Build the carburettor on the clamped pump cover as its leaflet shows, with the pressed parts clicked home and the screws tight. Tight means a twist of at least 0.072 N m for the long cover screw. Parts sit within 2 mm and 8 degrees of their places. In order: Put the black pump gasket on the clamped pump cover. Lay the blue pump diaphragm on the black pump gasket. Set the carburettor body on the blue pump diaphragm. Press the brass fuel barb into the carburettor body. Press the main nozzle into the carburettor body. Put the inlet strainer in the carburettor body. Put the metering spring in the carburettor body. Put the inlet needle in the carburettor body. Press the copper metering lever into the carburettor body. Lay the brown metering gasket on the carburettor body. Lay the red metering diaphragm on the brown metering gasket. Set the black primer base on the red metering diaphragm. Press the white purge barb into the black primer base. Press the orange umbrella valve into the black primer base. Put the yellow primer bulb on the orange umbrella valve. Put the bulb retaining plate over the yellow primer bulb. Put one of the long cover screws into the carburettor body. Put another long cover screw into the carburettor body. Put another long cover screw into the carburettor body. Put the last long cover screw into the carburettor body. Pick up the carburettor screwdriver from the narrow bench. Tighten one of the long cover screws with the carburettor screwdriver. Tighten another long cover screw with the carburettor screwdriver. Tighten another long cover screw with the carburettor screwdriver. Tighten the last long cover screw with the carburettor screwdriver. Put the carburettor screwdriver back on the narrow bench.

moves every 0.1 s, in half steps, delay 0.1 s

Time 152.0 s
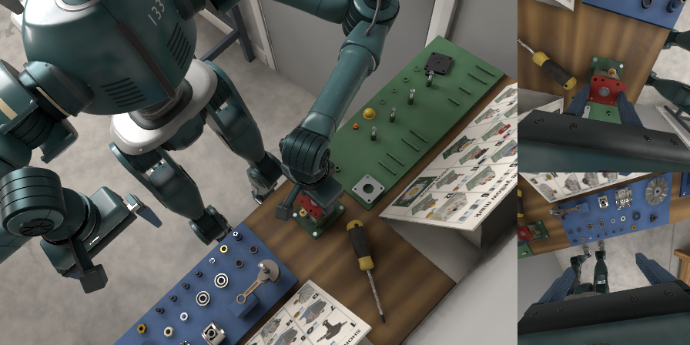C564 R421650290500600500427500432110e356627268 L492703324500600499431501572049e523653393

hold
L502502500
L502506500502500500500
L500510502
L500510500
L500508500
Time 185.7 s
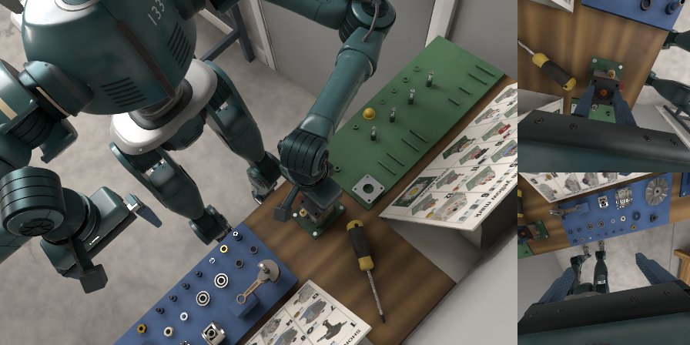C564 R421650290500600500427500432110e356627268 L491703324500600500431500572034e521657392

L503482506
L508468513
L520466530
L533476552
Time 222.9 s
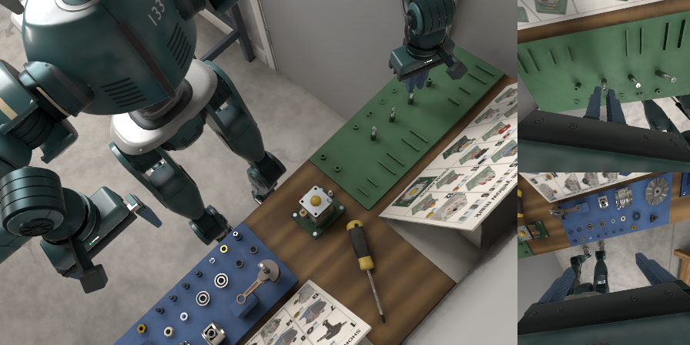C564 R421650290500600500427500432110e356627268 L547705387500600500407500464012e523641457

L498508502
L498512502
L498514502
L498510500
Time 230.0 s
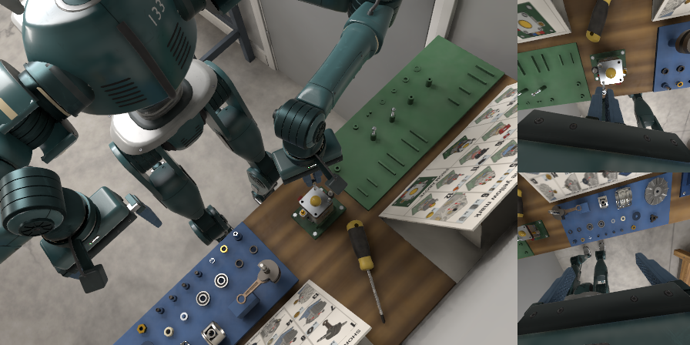C564 R421650290500600500427500432110e356627268 L491692331501600500407501464007e525648397

hold
L500500502
hold
hold
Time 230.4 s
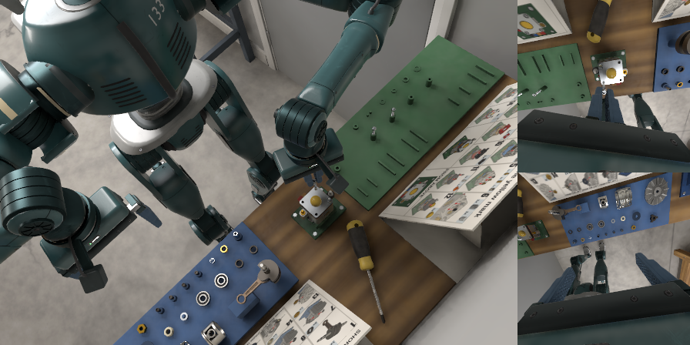C564 R421650290500600500427500432110e356627268 L492692331501600500407500464007e526648397

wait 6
L500502500
hold
L500504500
hold
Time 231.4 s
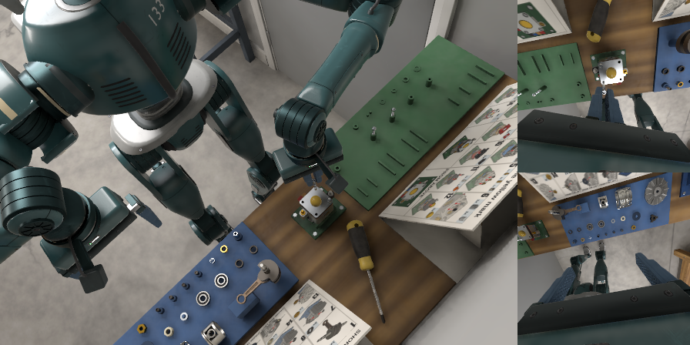C564 R421650290500600500427500432110e356627268 L492692331501600500407501464007e526648397

hold
hold
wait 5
L500504500
L500510500
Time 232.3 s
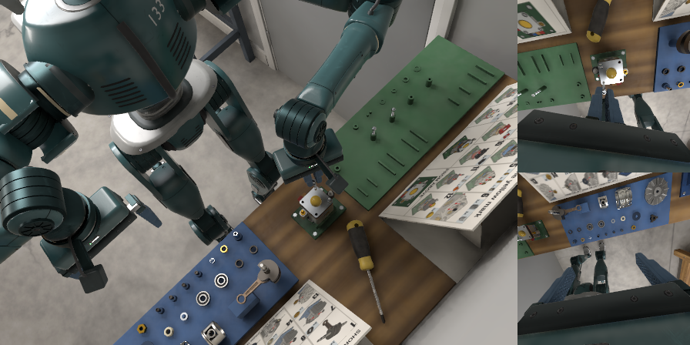C564 R421650290500600500427500432110e356627268 L492692331501600500407501464007e525649397

L500518500
L500524500
L500528500
L500528500
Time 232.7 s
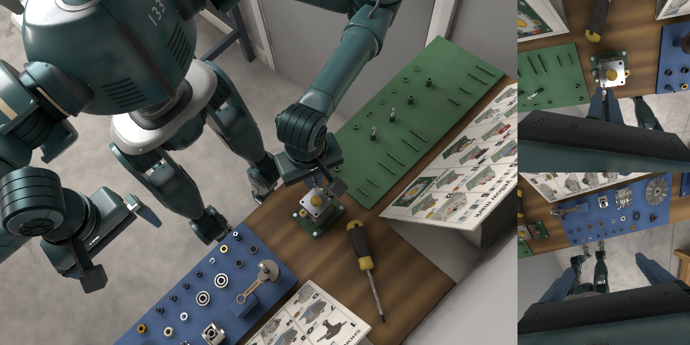C564 R421650290500600500427500432110e356627268 L492697331501600500407501464007e525651398

L500526500
L500522500
L500514500
L500506500
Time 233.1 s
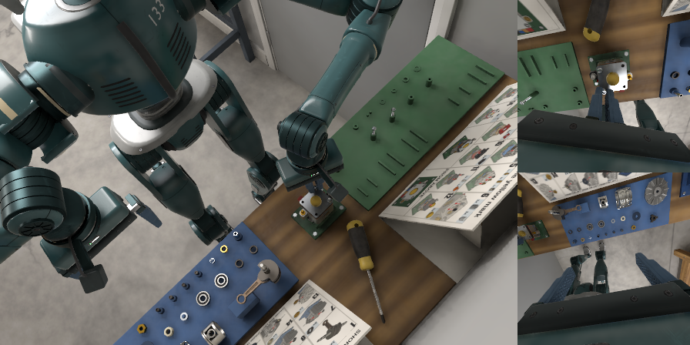C564 R421650290500600500427500432110e356627268 L492702331501600500407501464007e525653398

hold
hold
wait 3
L500500500500500500514
L500500500500500500508
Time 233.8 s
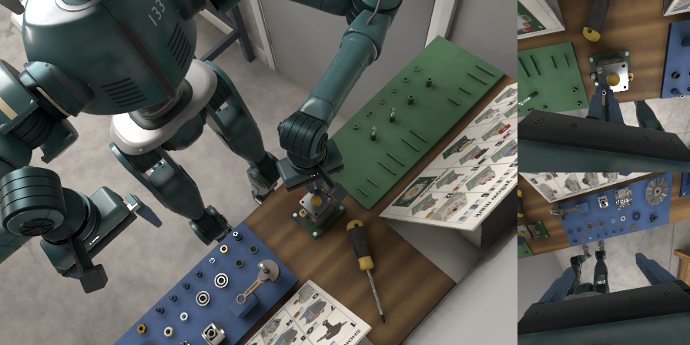C564 R421650290500600500427500432110e356627268 L492702331501600500407501464007e525653398

hold
hold
L500498500
L500496500
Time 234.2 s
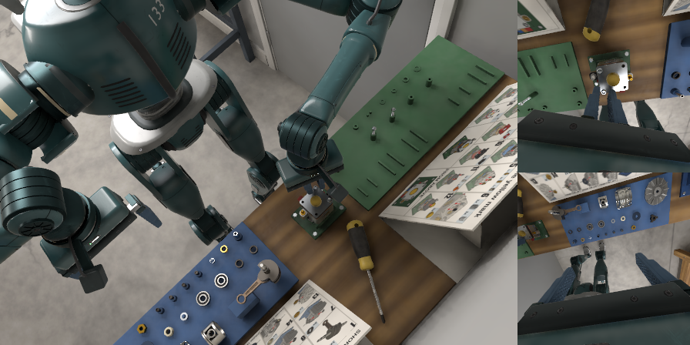C564 R421650290500600500427500432110e356627268 L492702331501600500407501464015e525653398

L505488505
L514478516
L532478532
L550488550
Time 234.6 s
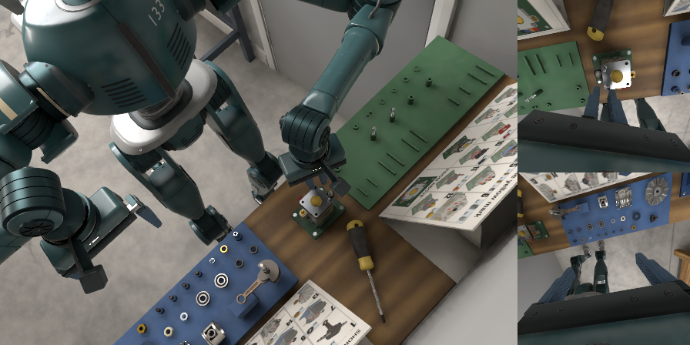C564 R421650290500600500427500432110e356627268 L495698334501600500407501465015e527651402

L566500564
L571506572
L571510574
L569512572
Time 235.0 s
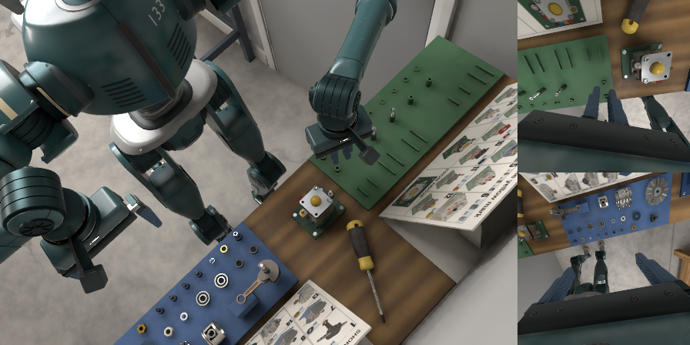C564 R421650290500600500427500432110e356627268 L507698347501600500407500464015e529650416

L572514576
L574512578
L574512578
L575512573
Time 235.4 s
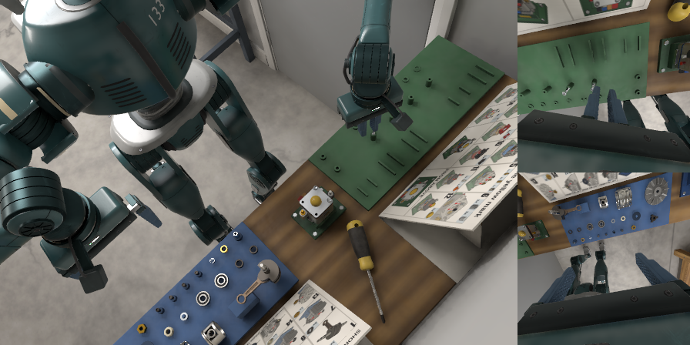C564 R421650290500600500427500432110e356627268 L524701365500600500407500465015e528647440

L568514564
L550516550
L530516533
L514512516
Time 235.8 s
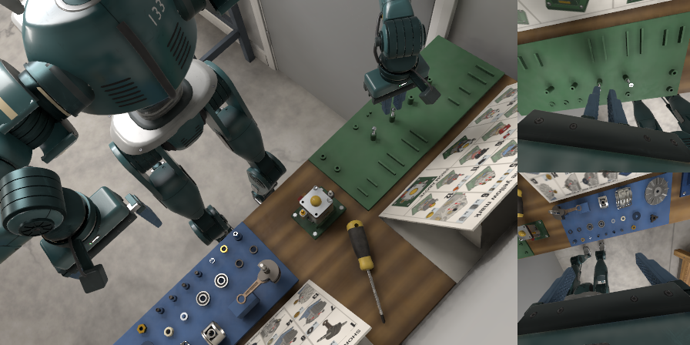C564 R421650290500600500427500432110e356627268 L535705376500600500407500465015e525645450

L507506505
hold
L500500500
hold
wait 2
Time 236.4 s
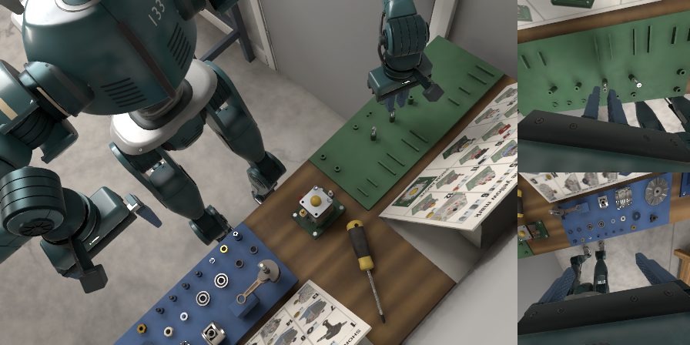C564 R421650290500600500427500432110e356627268 L536705377501600500407501464015e525645451

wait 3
L498504500
L498508500
L496512500
L498514498
L498510498
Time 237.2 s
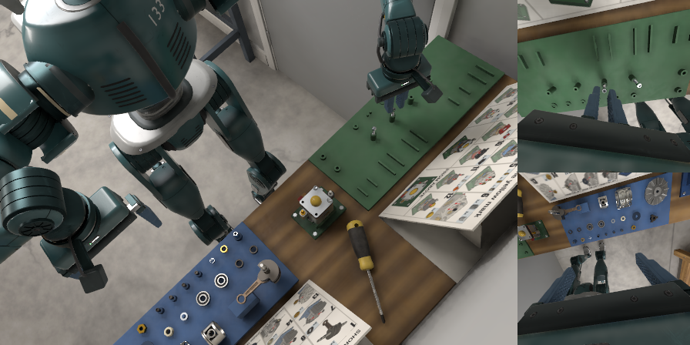C564 R421650290500600500427500432110e356627268 L535707377501600500407501464015e525645451

L500506500
hold
hold
hold
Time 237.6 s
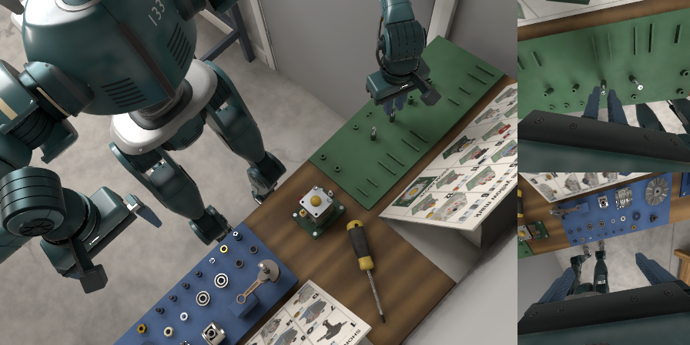C564 R421650290500600500427500432110e356627268 L535708377501600500407501464015e525645451

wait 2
L500500500500500502485
hold
L500500500500500500500
hold
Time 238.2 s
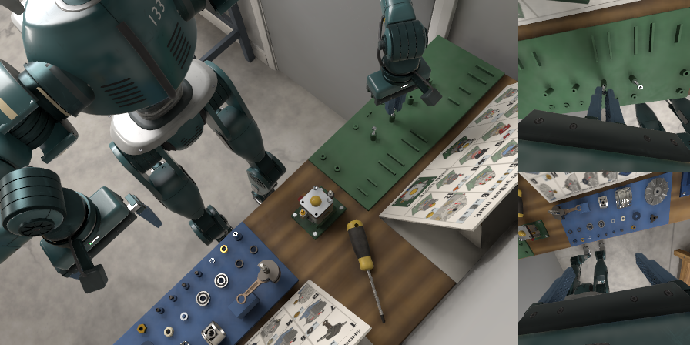C564 R421650290500600500427500432110e356627268 L535708377500600500407500464008e525645450

hold
hold
L500496500
L500488500
L500468498
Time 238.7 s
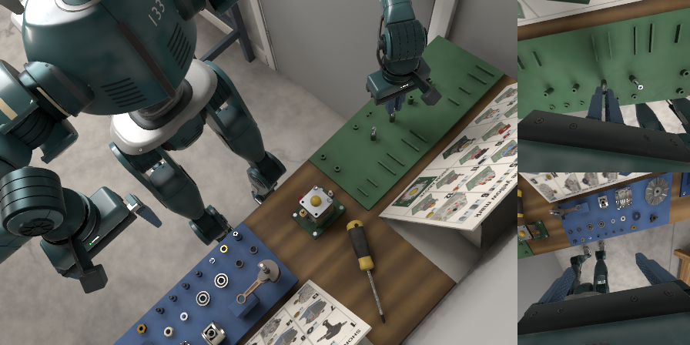C564 R421650290500600500427500432110e356627268 L535708377500600500407500464007e525645451

L498448496
L493426489
L483414476
L466430454
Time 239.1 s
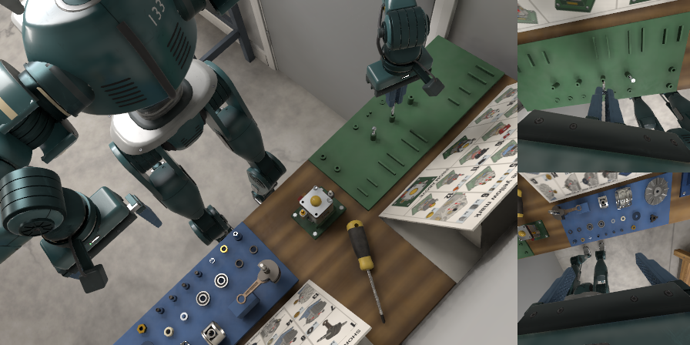C564 R421650290500600500427500432110e356627268 L534695375500600500407500464007e526642449

L452456433
L442474418
L437482413e515506406
L437486413e510502402
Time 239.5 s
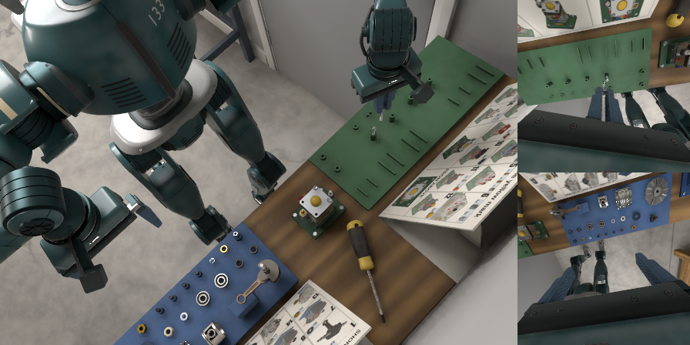C564 R421650290500600500427500432110e356627268 L526687363500600500407500464007e529643437

L437490413e504500403
L433492412e495504396
L430490408e487498393
L433490410e483478397
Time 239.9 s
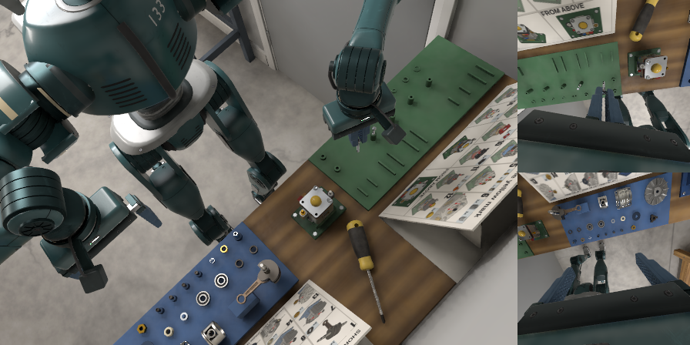C564 R421650290500600500427500432110e356627268 L510684342500600500407500464007e530644410

L437490411e478472402
L439494417e470486407
L444504424
L457524445
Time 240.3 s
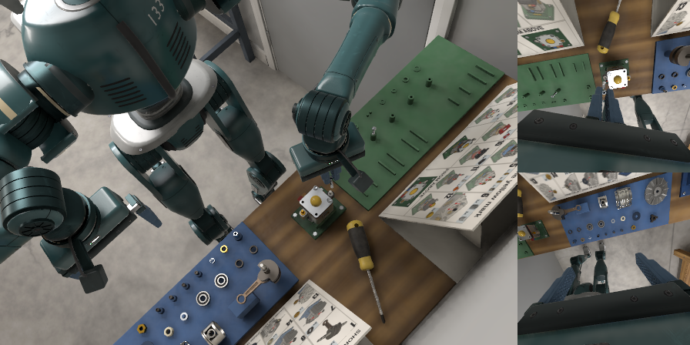C564 R421650290500600500427500432110e356627268 L498682326500600501407500464007e526640394

L470538465
L484534486
L494520497
L498510500
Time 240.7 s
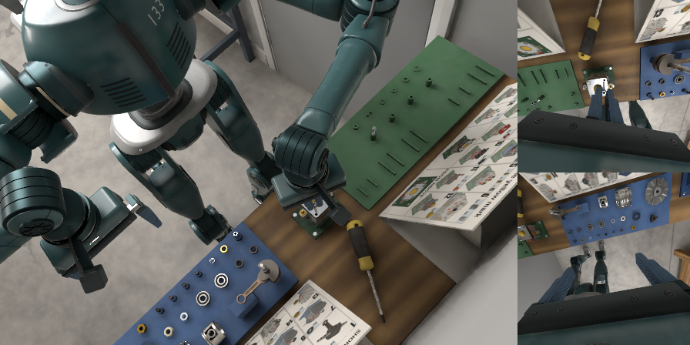C564 R421650290500600500427500432110e356627268 L492688317500600500407500464007e521643385

hold
hold
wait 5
L500502502
L500506502
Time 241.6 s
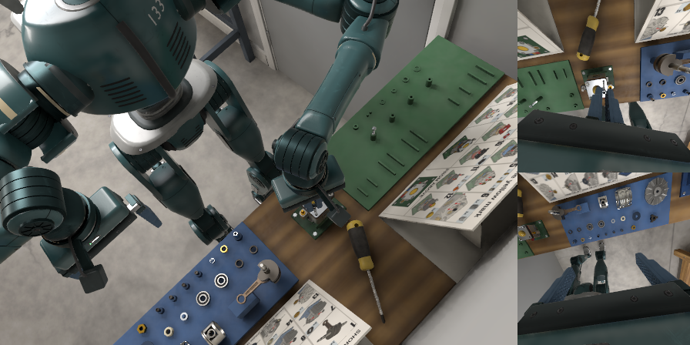C564 R421650290500600500427500432110e356627268 L491689317500600500407500464007e521643386

L500510500
L500510500
L500508500
hold
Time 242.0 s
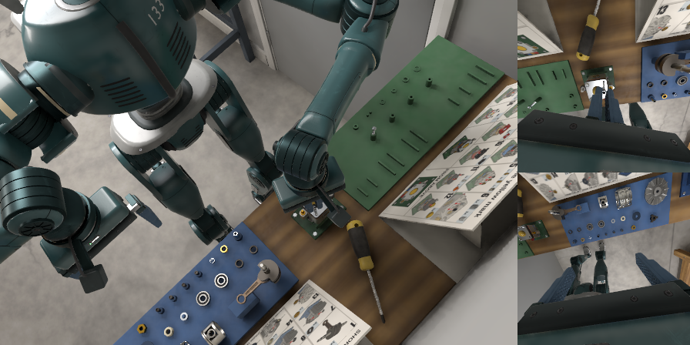C564 R421650290500600500427500432110e356627268 L491691317500600500407500464007e521644386

hold
L500500500
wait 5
L500502500
L500504500
L500512500
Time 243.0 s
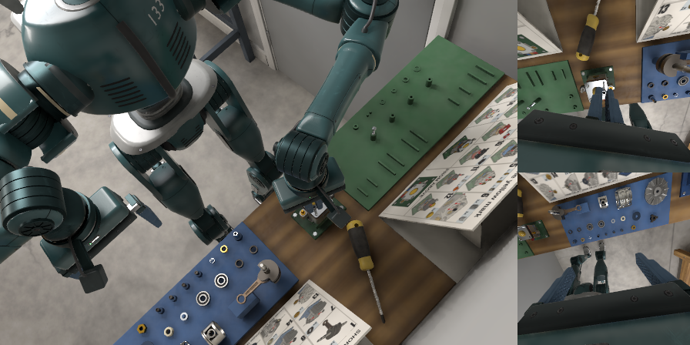C564 R421650290500600500427500432110e356627268 L491692318500600500407500464007e521645386

L500520500
L500526500
L500528500
L500528500
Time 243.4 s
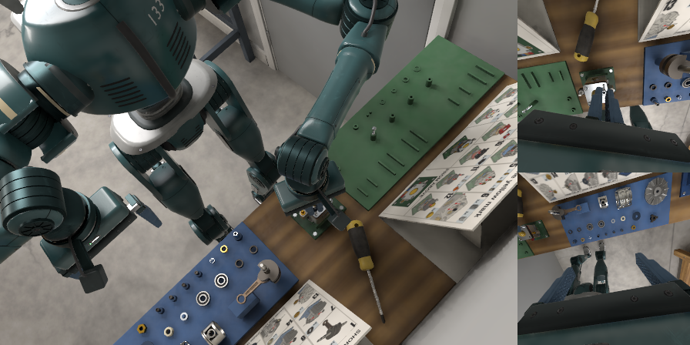C564 R421650290500600500427500432110e356627268 L491697318500600500407500464007e521647386

L500526500
L500522500
L500516500
L500508500
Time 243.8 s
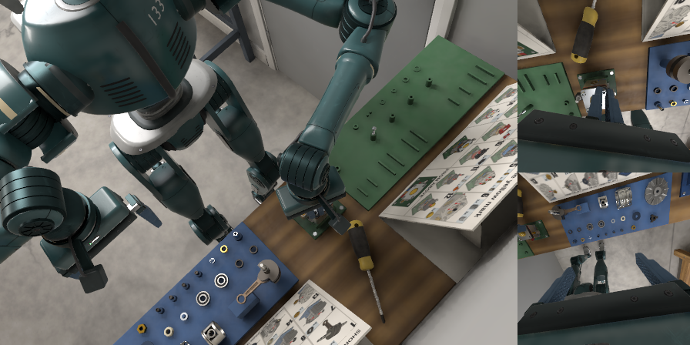C564 R421650290500600500427500432110e356627268 L491701318500600500407500464007e521649387

hold
hold
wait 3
L500500500500500500515
L500500500500500500508
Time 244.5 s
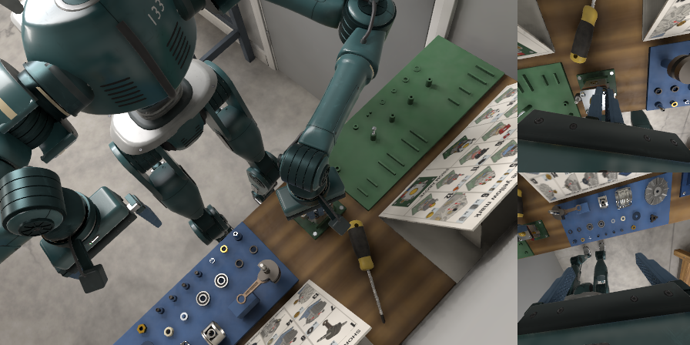C564 R421650290500600500427500432110e356627268 L491702318500600500407500464009e521649387

hold
hold
L500498500
L502494502
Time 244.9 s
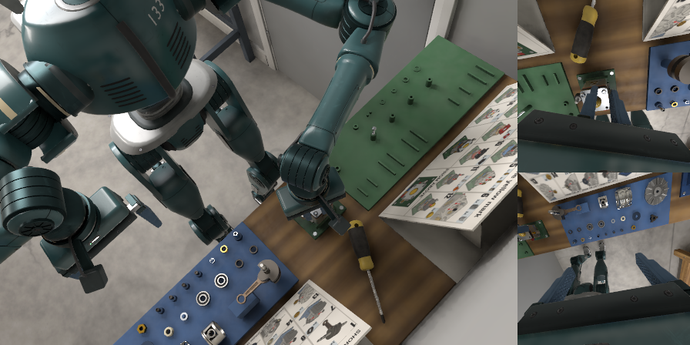C564 R421650290500600500427500432110e356627268 L491702318500600500407500464022e521649387

L507484509500498500500
L517470522500494500500
L531470543500488500500
L542486567500484500500
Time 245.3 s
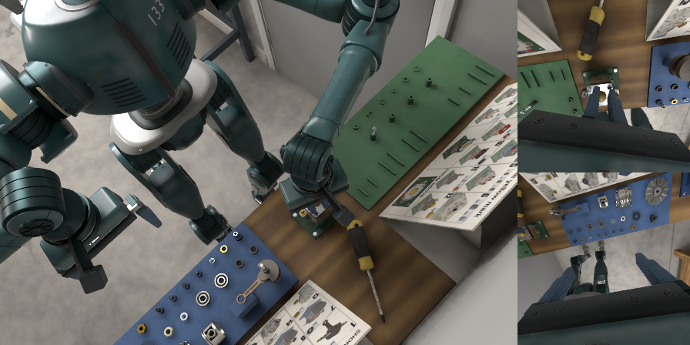C564 R421650290500600500427500432110e356627268 L494697321500600500408500462015e522648389

L553504584500480500500
L560512593500478500500
L562516597500478500500
L563520599502478500500
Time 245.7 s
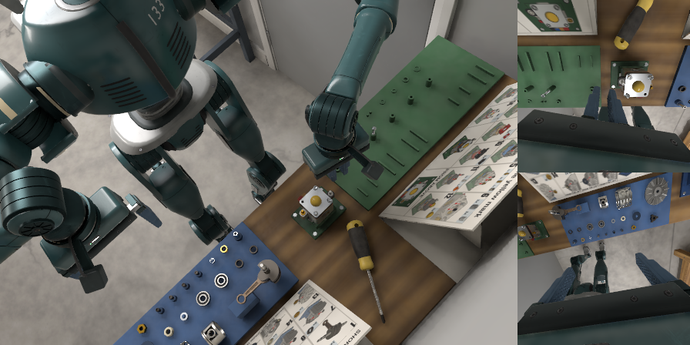C564 R421650290500600500427500432110e356627268 L507698341500600499415500447015e529648413

L564520599502478500500
L564516595500478500500
L556516582500482500500
L544520563502486500500
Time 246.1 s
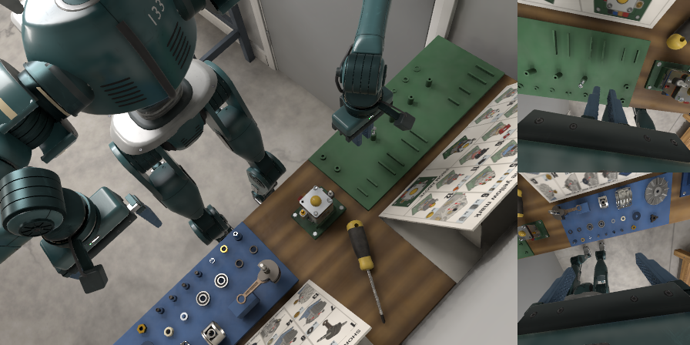C564 R421650290500600500427500432110e356627268 L518702359501600499423500436015e530647431

L527520541502490500500
L513516523
L503508510500498500500
hold
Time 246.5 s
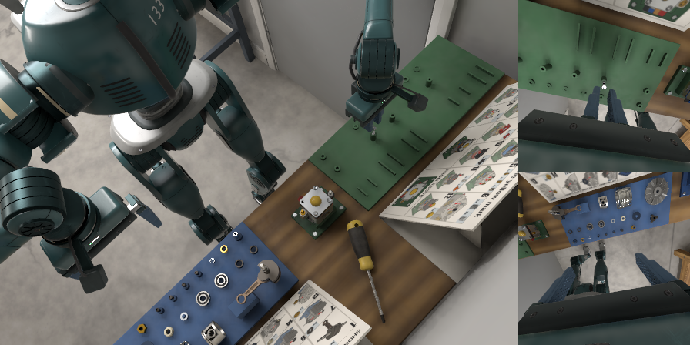C564 R421650290500600500427500432110e356627268 L523705367500600500427500431015e528646441

hold
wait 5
L502502500
L502504500
L500508500
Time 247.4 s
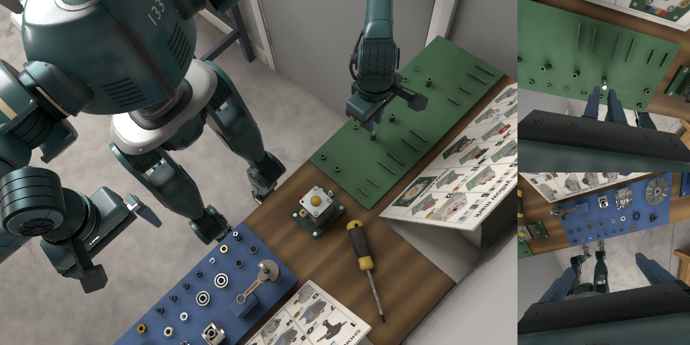C564 R421650290500600500427500432110e356627268 L523706367500600500428500431015e528646442

L500512500
L500512500
L500508500
L500504500
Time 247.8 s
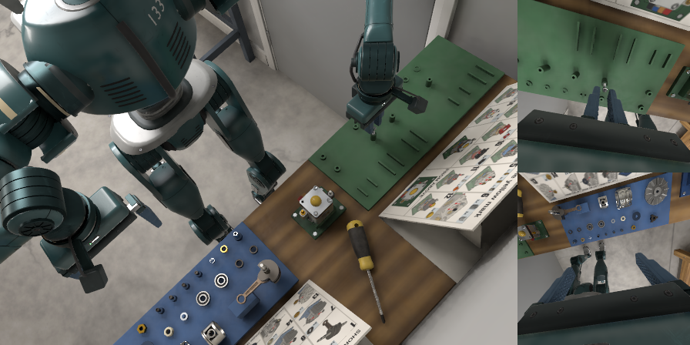C564 R421650290500600500427500432110e356627268 L523708367500600500428500431015e528647442

hold
hold
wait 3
L500500500500500500485
hold
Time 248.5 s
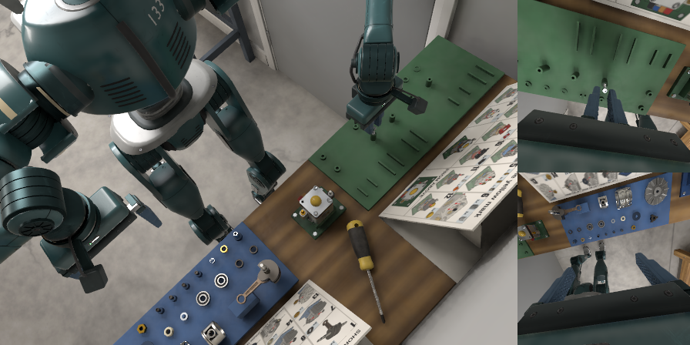C564 R421650290500600500427500432110e356627268 L523708367500600500428500431015e528647441

hold
hold
hold
hold
